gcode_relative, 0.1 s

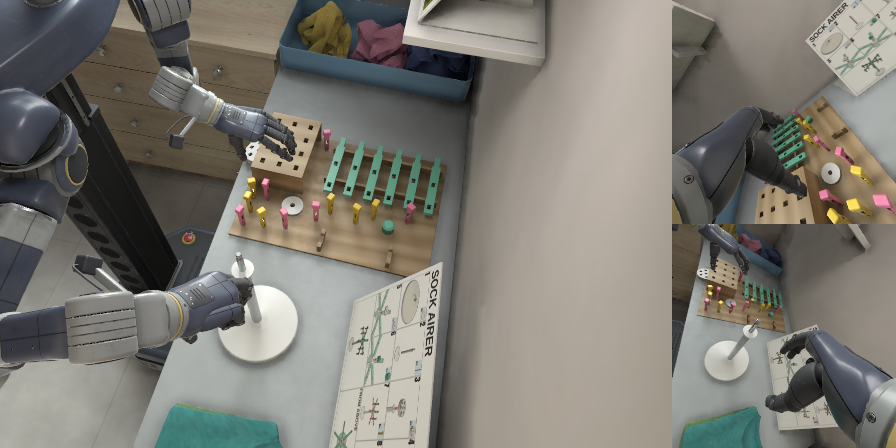R 403 -353 1170, 1 -1 -100, 50 87 0, 70, tips 15 4 125, 24 89 126, 6 89 125, -10 40 66, -21 39 60. L 324 73 1006, 35 9 -93, -94 -2 -35, 96, tips 15 12 123, 21 -105 124, 4 -107 125, -13 -107 122, -28 -104 102. Base. Camera 623 -575 1893, -10 50 -86, 97 25 3

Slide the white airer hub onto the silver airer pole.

T1 G91 G1 X0.0 Y0.0 Z0.0 A0.0 B0.0 C0.0 S70.7
T2 G91 G1 X-4.3 Y9.5 Z-2.5 A-1.3 B1.1 C3.5 S96.0
